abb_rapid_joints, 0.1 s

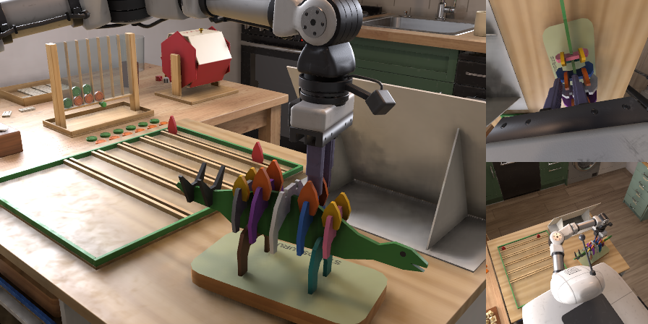R joints 17 101 96 79 78 86 -11, 573 -497 175, 0 0 -100, -99 -12 0, 21. Torso joints 649. Base. Camera -56 -838 487, 74 56 -37, 60 -80 0
MoveAbsJ [16.9,101.1,96.2,78.7,77.8,86.3,-11.4], vmax, fine, tool0;
g_MoveTo 20.5;
Set_torso [649.0];
Set_base [0.0,0.0,0.0];

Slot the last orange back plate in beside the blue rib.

MoveAbsJ [16.9,101.1,96.1,78.8,77.7,86.4,-11.4], vmax, fine, tool0;
g_MoveTo 23.6;
Set_base [-0.1,-0.1,0.0];
